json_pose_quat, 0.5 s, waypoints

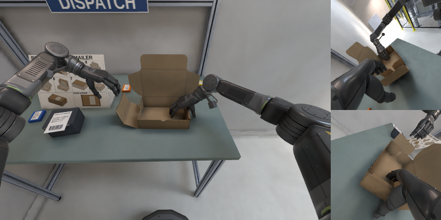R 554 -100 15, 5 2 -100, 3 100 3, 96, tips 15 -12 123, 21 105 124, 4 106 125, -13 106 121, -28 104 102. L 565 254 149, -2 -22 -97, 6 97 -22, 73, tips 16 -5 125, 21 -92 126, 4 -93 125, -12 -93 122, -28 -95 107. Base. Head -1 42. Camera 93 -1 509, 72 -1 -70, -1 -100 0
{"right": {"position": [0.554, -0.100, 0.015], "rotation": [0.023, 0.016, 1.000, 0.012], "gripper": 0.096, "thumb": [0.015, -0.012, 0.123], "index": [0.021, 0.105, 0.124], "middle": [0.004, 0.106, 0.125], "ring": [-0.013, 0.106, 0.121], "little": [-0.028, 0.104, 0.102]}, "left": {"position": [0.565, 0.254, 0.149], "rotation": [0.004, -0.030, -0.993, 0.113], "gripper": 0.073, "thumb": [0.016, -0.005, 0.125], "index": [0.021, -0.092, 0.126], "middle": [0.004, -0.093, 0.125], "ring": [-0.012, -0.093, 0.122], "little": [-0.028, -0.095, 0.107]}, "base": [0.000, 0.000, 0.000], "head": [-0.014, 0.735]}

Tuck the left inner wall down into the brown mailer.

{"right": {"position": [0.552, -0.103, 0.001], "rotation": [0.017, 0.018, 1.000, -0.015], "thumb": [0.016, -0.012, 0.123], "index": [0.021, 0.105, 0.125], "middle": [0.003, 0.103, 0.127], "ring": [-0.013, 0.107, 0.121], "little": [-0.029, 0.105, 0.102]}, "left": {"position": [0.565, 0.274, 0.069], "rotation": [0.004, -0.032, -0.988, 0.154], "gripper": 0.046, "thumb": [0.015, -0.016, 0.125], "index": [0.021, -0.080, 0.125], "middle": [0.004, -0.080, 0.125], "ring": [-0.012, -0.076, 0.122], "little": [-0.028, -0.078, 0.109]}, "head": [-0.015, 0.734]}
